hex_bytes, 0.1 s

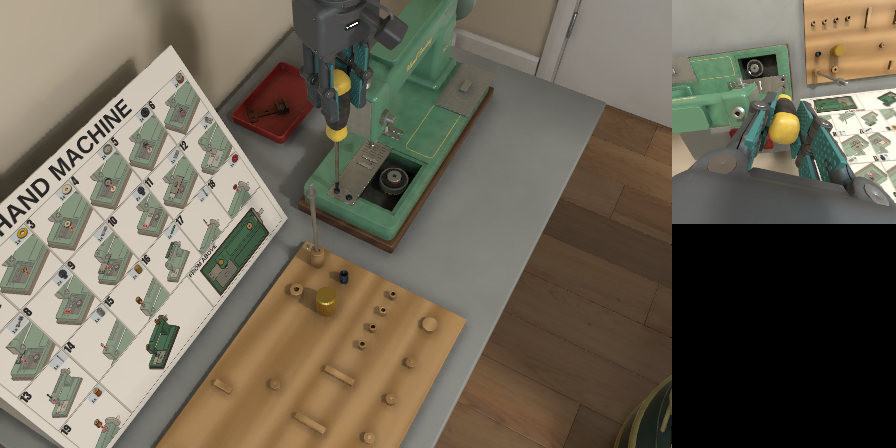R -4 595 606, 0 100 -1, -81 -1 -59, 27. Base. Camera 840, -1 82 57, 100 1 0

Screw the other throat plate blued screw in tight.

800801810800800823FFF800800800
